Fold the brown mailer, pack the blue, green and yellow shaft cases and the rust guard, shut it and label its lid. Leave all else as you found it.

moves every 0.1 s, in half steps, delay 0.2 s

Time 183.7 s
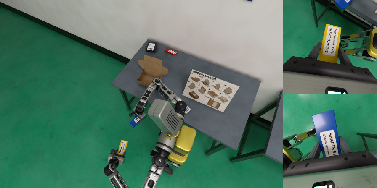C561 R461828366480596482431500572056e506794436 L430816299517574565597500475055e468793211

hold
B501500500
B503500500
B504500500
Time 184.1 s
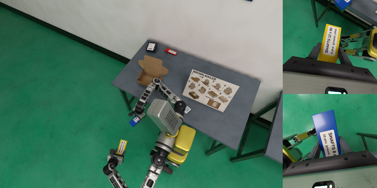C561 R460828366480596482431499572056e505794437 L429816300517574565597500475055e467793212

B505500500
B507500500
B508500499
B509500499
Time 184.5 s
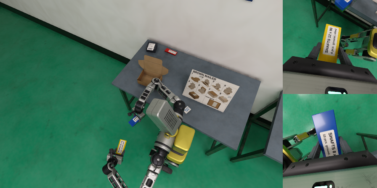C561 R459828367480596482431499572056e504794438 L428816300517574565597500475055e466793212

B510500499
B510500500
B510500500
B510500499
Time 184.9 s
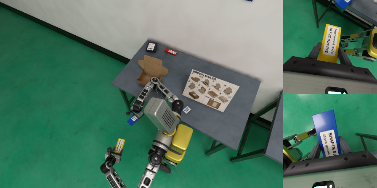C561 R455828369480596482431499573056e501794439 L424816303517574565597500475055e462793214

B510500499
B509500499
B508500500
B507500500
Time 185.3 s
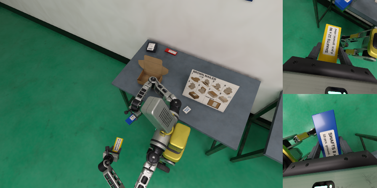C561 R451828371480596482431500573056e497794441 L420816305517574565597500475055e458793216

B506500500
B504500499
B503500499
hold
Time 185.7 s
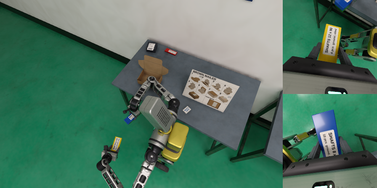C561 R449828373480596482431500573056e494794443 L417816306517574565597500475055e455793218

hold
B502500500
B504500500
B506500500
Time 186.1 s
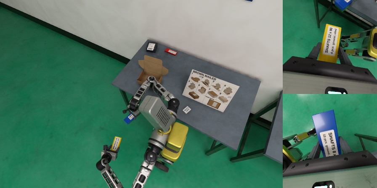C561 R448828373480596482432499573056e494794443 L417816306517574565597500474055e454793218

B507500500
B508500500
B509500499
B510500499
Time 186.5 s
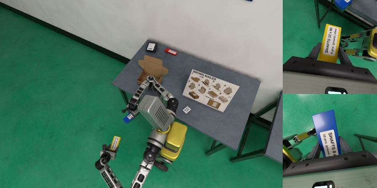C561 R446828374480596482432499573056e492794444 L415816308517574565597500474055e452793219

B510500499
B510500500
B510500499
B510500499
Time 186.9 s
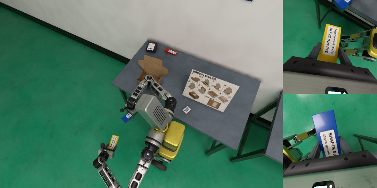C561 R442828376480596482432500573056e488794446 L411816310517574565597500474055e448793221

B509500499
B508500500
L501498498 B507500500
B505500500
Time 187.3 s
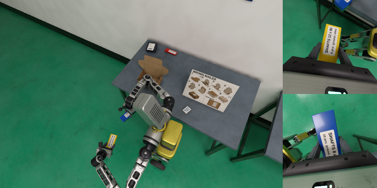C561 R439828378480596482432500573056e485794448 L407816312517574565597500474055e444793223

B504500500
hold
hold
B501500499
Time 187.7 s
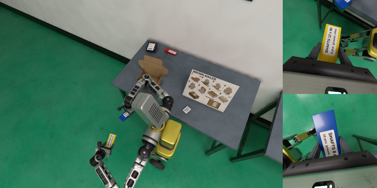C561 R437828379480596482432499573056e483794449 L405816313517574565597500474055e442793224

B503500499
B505500500
B506500500
B507500500
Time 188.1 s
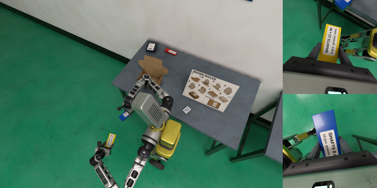C561 R436828380480596482432499573056e482794450 L404816313517574565597500474055e441793225

B508500499
B509500499
B510500499
B510500500
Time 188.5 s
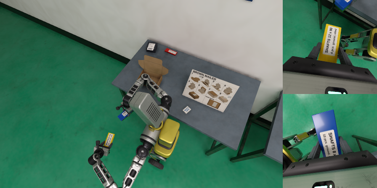C561 R433828381480596482432499573056e480794451 L401816315518574565596500474055e438793226

B510500500
B510500499
B510500499
B509500499
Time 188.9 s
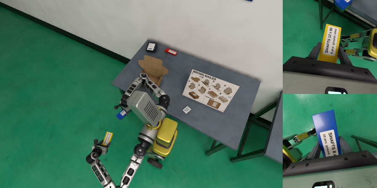C561 R429828383480596482432499573056e476794453 L398816317518574565596500474055e434793228

B508500500
B507500500
B505500500
B504500499
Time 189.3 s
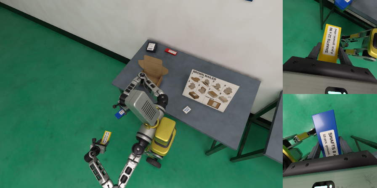C561 R426828385480596482432500574056e473794455 L394816319518574564596500473055e431793230

hold
hold
B501500500
B503500500
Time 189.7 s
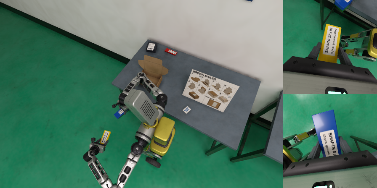C561 R425828386480596482432500574056e471794456 L393817320518574564596500473055e429793231

B505500500
B506500500
B507500500
B508500499
